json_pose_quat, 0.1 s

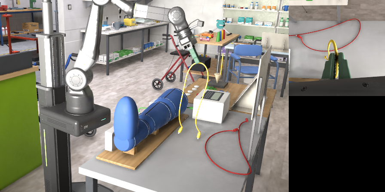R 622 201 438, 48 13 -87, 26 -96 0, 5. Base. Camera 1260 -1122 737, -54 78 -31, 81 58 3
{"arm": {"position": [0.622, 0.201, 0.438], "rotation": [0.034, -0.957, -0.129, -0.257], "gripper": 0.005}, "base": [0.000, 0.000, 0.000]}

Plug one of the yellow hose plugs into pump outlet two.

{"arm": {"position": [0.633, 0.180, 0.404], "rotation": [0.034, -0.959, -0.133, -0.247], "gripper": 0.000}}
